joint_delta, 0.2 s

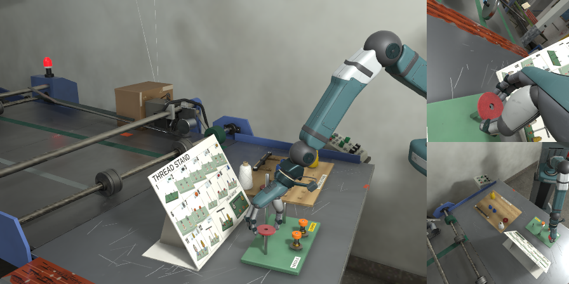R joints -4 46 101 -5 0, 662 55 104, 0 0 -100, 100 7 0, 49, tips 16 15 125, 24 79 125, 6 77 126. Torso joints 803. Base. Camera 1010 1162 757, -17 -93 -32, -98 18 -2

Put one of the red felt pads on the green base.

R500505499495500485t501511499i499494500m500495499
